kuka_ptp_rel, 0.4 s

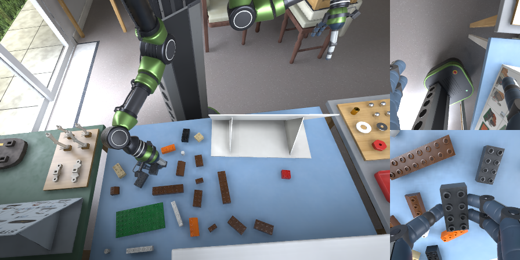R joints 61 -20 103 38 -92 75, 248 -384 87, -1 -1 -100, -74 -67 2, 25, tips 0 -21 144, 12 22 146, -12 22 146. L joints 54 -7 119 42 -106 105, 327 442 251, 0 0 -100, 82 -58 0, 126, tips 0 75 145, 12 -74 147, -12 -74 147. Torso joints 756. Base. Camera 634 -374 863, -46 24 -86, 60 79 -10

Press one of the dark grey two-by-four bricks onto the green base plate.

R: PTP_REL {A1 -5.73, A2 12.76, A3 -11.43, A4 -1.01, A5 -2.98, A6 -1.70}
R: GRIP(10.2)
L: PTP_REL {A1 0.10, A2 0.03, A3 -0.07, A4 0.04, A5 -0.04, A6 -0.08}
